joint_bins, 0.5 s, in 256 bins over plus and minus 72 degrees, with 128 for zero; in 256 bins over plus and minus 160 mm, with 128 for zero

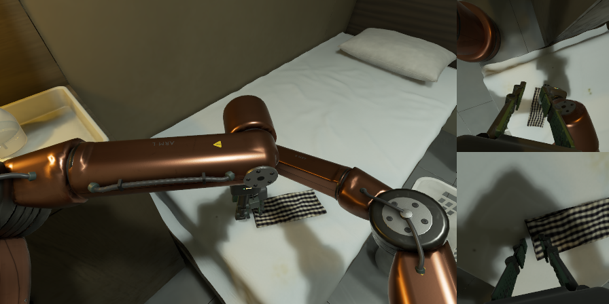R joints 122 39 -105 65 -75 75 35, 782 -75 536, 3 -15 -99, 24 -96 15, 33. L joints 138 46 -82 99 116 -90 2, 678 -14 778, 0 2 -100, 98 17 0, 38. Torso joints 30. Camera 405 3 1293, 66 2 -75, 3 -100 0

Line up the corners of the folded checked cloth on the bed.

128 129 128 128 128 128 127 26 128 128 128 128 128 128 128 69 128
